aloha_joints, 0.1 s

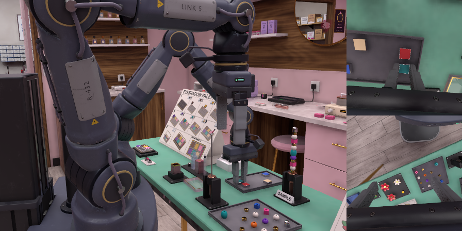R joints -36 -5 -14 105 -20 87 24, 323 -206 293, 0 0 -100, 0 100 0, 110. L joints -26 44 -31 100 1 41 109, 477 181 22, 0 0 -100, -95 -30 0, 21. Torso joints 530. Base. Camera 134 -828 451, 12 97 -19, 99 -12 -2
[-0.451, 0.776, -0.535, 1.750, 0.024, 0.711, 1.905, 0.19, -0.629, -0.085, -0.253, 1.840, -0.346, 1.523, 0.420, 1.00, 0.530, 0.000, 0.000, 0.000]

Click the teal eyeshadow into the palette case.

[-0.455, 0.769, -0.538, 1.749, 0.022, 0.719, 1.906, 0.15, -0.629, -0.086, -0.253, 1.840, -0.346, 1.522, 0.420, 1.00, 0.530, 0.000, 0.000, 0.000]
